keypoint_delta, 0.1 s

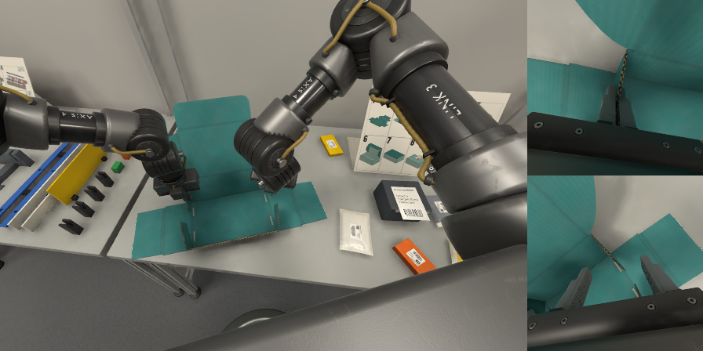R 26 519 393, 0 85 52, 98 11 -18, 74. L -238 585 374, -3 99 14, 98 0 21, 2. Head -14 52. Camera 651, 0 79 62, 100 0 0

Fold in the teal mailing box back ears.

R496488511526515501510526412 L508515466486488545495488547 E500500
